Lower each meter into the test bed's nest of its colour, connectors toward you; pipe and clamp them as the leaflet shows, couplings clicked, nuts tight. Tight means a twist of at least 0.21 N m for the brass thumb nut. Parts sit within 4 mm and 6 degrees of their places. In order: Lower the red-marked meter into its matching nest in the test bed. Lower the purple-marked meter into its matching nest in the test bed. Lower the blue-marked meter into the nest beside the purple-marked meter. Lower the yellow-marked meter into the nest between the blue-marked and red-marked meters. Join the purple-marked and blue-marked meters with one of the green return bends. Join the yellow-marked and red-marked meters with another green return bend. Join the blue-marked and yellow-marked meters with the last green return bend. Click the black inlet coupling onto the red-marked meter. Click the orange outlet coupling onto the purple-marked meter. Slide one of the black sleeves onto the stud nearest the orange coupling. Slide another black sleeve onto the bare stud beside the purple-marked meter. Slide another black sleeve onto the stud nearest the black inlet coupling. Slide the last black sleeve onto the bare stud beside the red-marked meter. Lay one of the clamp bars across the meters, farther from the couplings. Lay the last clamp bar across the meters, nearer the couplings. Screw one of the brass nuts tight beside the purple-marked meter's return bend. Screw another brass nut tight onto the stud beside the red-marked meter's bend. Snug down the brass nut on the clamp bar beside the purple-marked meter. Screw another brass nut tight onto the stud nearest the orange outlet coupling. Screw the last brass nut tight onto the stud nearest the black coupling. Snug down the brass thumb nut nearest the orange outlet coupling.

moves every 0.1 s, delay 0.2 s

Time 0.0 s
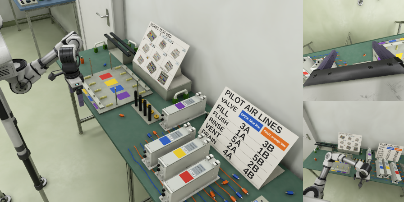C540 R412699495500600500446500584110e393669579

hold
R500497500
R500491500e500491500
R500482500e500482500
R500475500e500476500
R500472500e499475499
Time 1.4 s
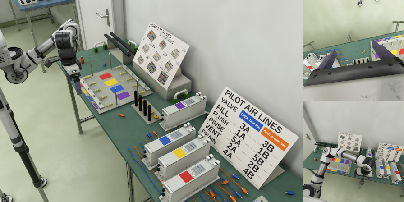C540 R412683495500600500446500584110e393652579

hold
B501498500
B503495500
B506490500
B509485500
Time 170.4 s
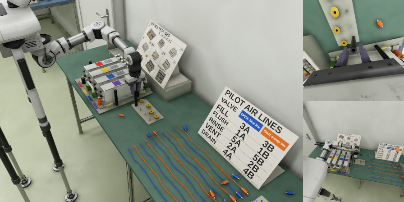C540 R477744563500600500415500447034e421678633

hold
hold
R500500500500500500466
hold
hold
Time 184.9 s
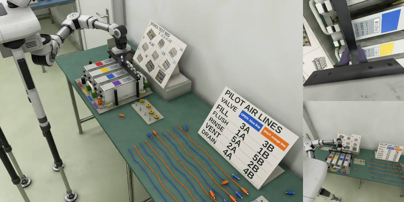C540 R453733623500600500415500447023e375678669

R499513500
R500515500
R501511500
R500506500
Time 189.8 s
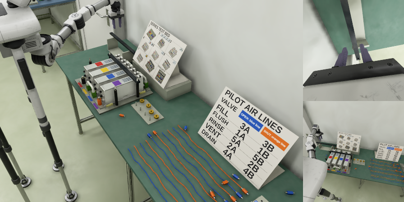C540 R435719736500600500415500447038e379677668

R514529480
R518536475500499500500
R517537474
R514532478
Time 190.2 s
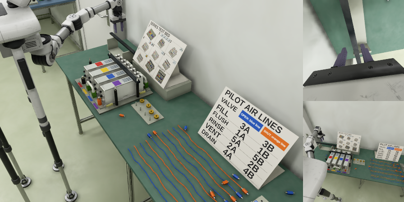C540 R439727730500600500415500447042e374680670

R510527485
R506523491
R503518495
R501512498
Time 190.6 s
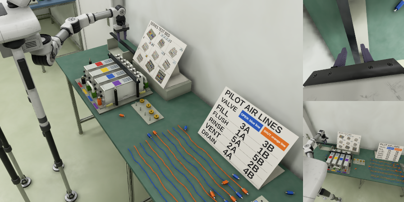C540 R444740722500600500416500446042e370687672

R501506499
hold
hold
hold
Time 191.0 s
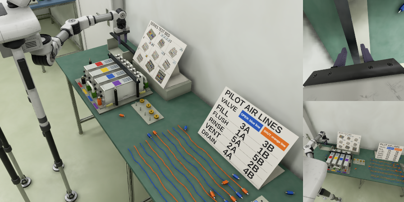C540 R445744721500600500416500446042e369689672

R500500500500500500460
R500500500500500500460
R500500500500500500460
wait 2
R500500500500500500473
hold
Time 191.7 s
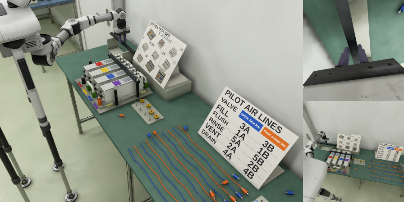C540 R445744721500600500416500446024e369689672

hold
R500498500
R500488500
R500475500
R500459499
R499449496
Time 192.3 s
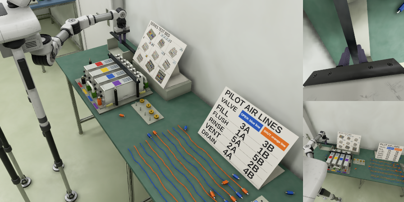C540 R445740721500600500416500446023e369687672

R497452486
R494463473
R491479457
R489490444
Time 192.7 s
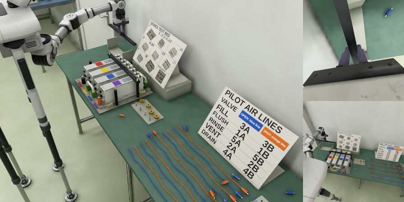C540 R444723718500600500416500446023e369680671

R488499437e463501505
R488502435
R487503435
R487503434
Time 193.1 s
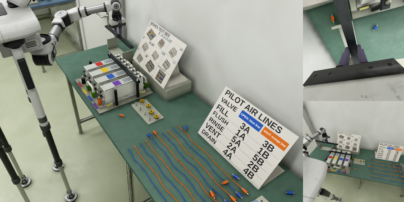C540 R440719695500600501416501446023e355676673

R487503434
R488504434
R488504434
R487504435
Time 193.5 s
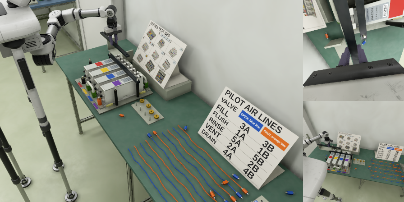C540 R434721665500600501416500446023e345675674

R487503435
R488503434
R488503434
R488503435
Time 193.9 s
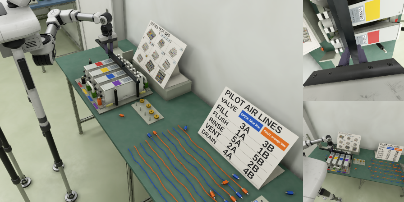C540 R429722642500600501416500446023e345674673

R488503436
R488503440
R491505451
R494507465
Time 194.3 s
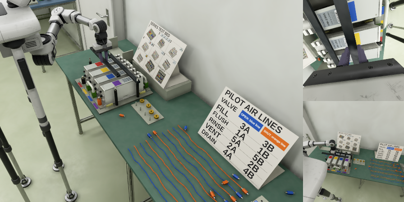C540 R424724616500600501416500446023e352670672

R497509480
R499510491
R500506497
R499502499
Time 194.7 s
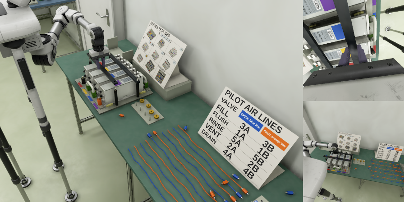C540 R422727604500600501416500446023e360667670

R500500499500500499500
hold
R500499500
R500500500
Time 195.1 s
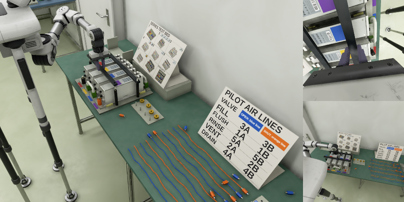C540 R422728603500600500416500446023e361668670

R500505500
R501509499
R501510499
R500509500
hold
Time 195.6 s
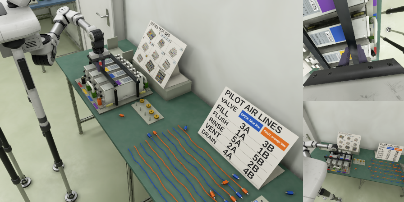C540 R422730603500600500416500446023e361669671

hold
R500500500
hold
R500501500
R500506500
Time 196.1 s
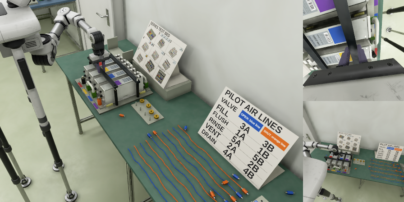C540 R422733603500600500416500446023e362670671

R500512500
R500514500
R500511500
R499507500502501501500
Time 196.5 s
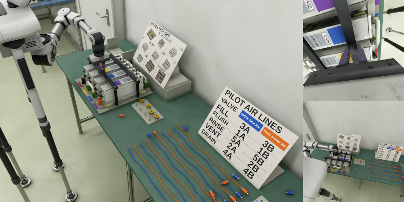C540 R422735603500600500416500446023e362671671

hold
hold
R499503500
R499500500
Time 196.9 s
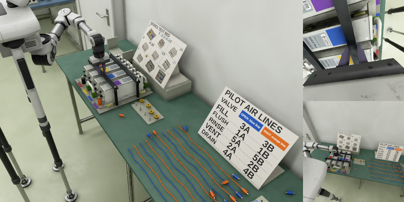C540 R422737603501600500416501446023e362672671

hold
R499501500
R500503500500500500500
R500504500
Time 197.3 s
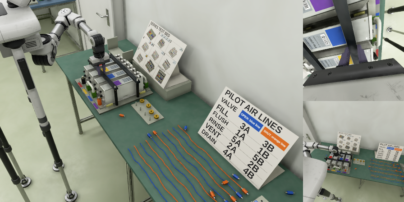C540 R422737603500600501416500447023e363672671

R500503500
hold
hold
R501501500498500499515
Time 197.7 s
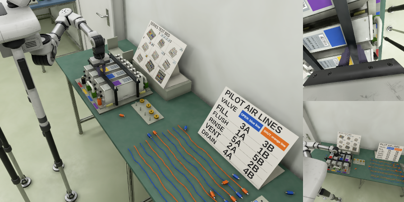C540 R422738603499600502416500446023e364671671

hold
hold
hold
hold
hold
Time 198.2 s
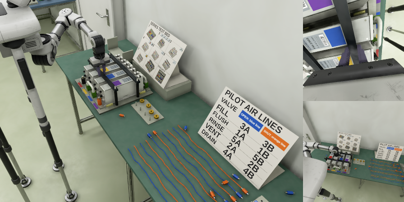C540 R422738603499600501416500446028e364672671

R500498499
R500488499500499500500
R503478498500497500500
R512475495501487500500
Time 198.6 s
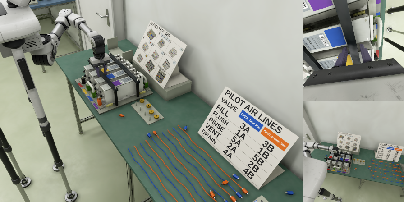C540 R422738603500600500416500446038e363672671

R521478490501476499500
R530485486502466499500e535489486
R535491483502459499500e542495484
R538494481502456499500e546503484
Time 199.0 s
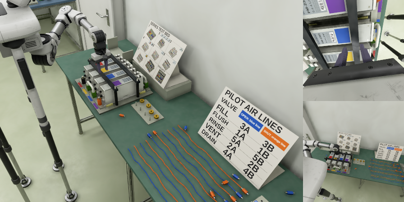C540 R426729601500600501426501432038e367666668

R538494481502456498500e543501481
R538495481502456498500e540499479
R538495482502456497500e538502478
R538495482502456497500e535498476
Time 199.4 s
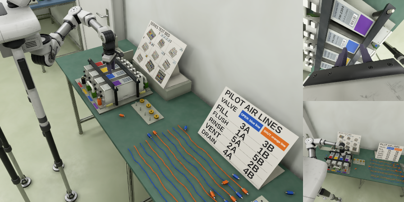C540 R441726593500600504477504403038e384665662

R538495481502456497500e532491472
R538495481502456496500e532497472
R538496481503456496500e532504473
R538500482503456495500e530502471
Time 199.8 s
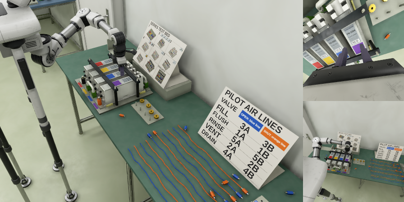C540 R457724586499600507539507408038e399664651

R538504482502456495500
R536510483502459495500
R533518485502462495500
R528530487502468495500
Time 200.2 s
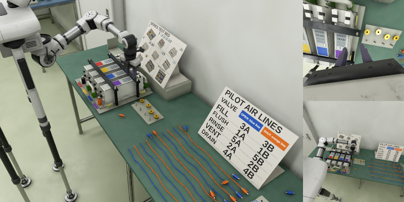C540 R472723578499599510586506449038e412664639

R522540490501475496500
R513551494501485498500
R506557498500493499500
R501551500500498499500
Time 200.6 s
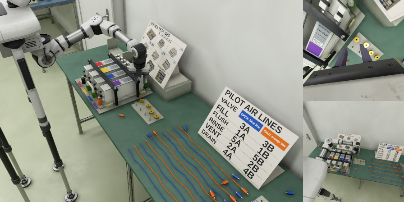C540 R484734572500599512600501493038e421668629

R499539500
R499525499
R499516499
R500508500
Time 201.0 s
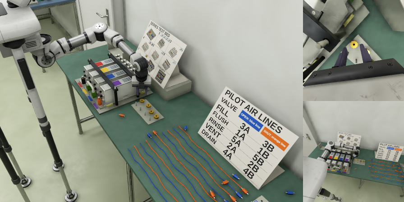C540 R486755572500599513600500500038e424678628

hold
hold
hold
R500506500500500500506
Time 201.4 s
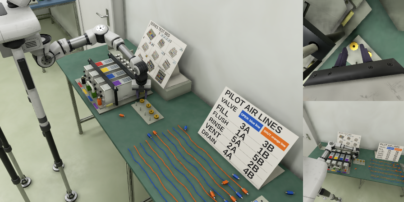C540 R486759572500599513600500500038e424680628

R500513500
R500517499
R501516499
R501513500
R500510501
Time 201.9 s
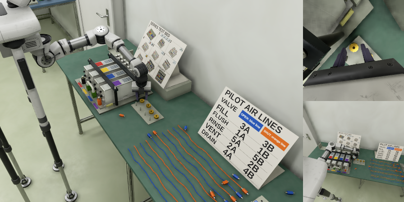C540 R486763572500599513600500500044e425682627

R500506500
hold
hold
hold
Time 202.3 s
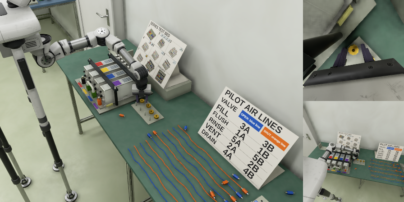C540 R486768572500599513600500500044e426684627

R500499500500500500460
R500499500500500500460
R500500500500500500460
R500500500500500500466
hold
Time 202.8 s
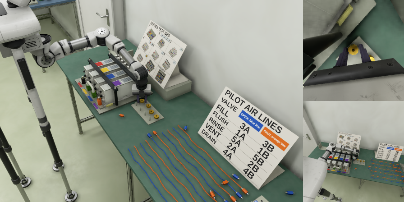C540 R486768571500599513600500500030e426684627

hold
R500494500
R500484500
R500468501
R499454502500499500500
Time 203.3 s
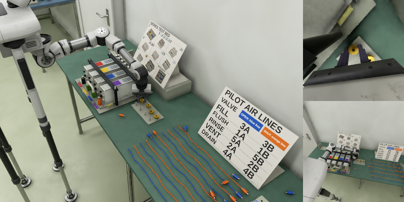C540 R486766571500599513600500500029e426684627

R498443503500497500500
R497439505500495500500
R494440509500492501500
R491443515500488501500
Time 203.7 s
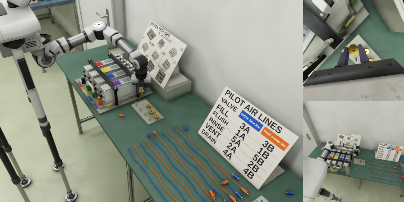C540 R485746572500599513600500503029e423675628

R489452519500484500500
R488466521500482500500e483483514
R489485518500485501500
R492504513500490501500
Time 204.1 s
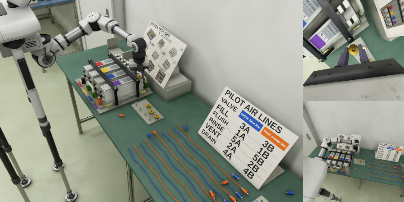C540 R481725579498599512598500521029e417662631

R496513507500494500500
R498514503
R500509501
R500505500
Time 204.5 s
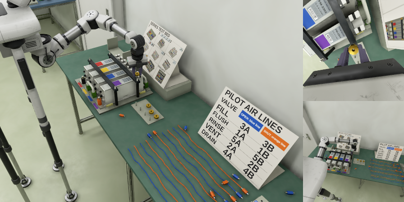C540 R479726583496599512594500534029e413661636

hold
hold
hold
R500505499
R500510499501500500500
